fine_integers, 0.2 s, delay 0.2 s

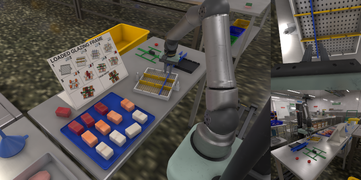R 445 -315 76, 0 0 -100, 97 25 0, 20. Base. Camera -8 547 749, 48 -58 -65, -78 -63 -1
44499,-31525,7594,-19181,-24870,-10,2003,0,0,0

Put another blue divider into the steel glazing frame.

46429,-40334,7774,-20543,-23786,-12,2003,-2,0,0
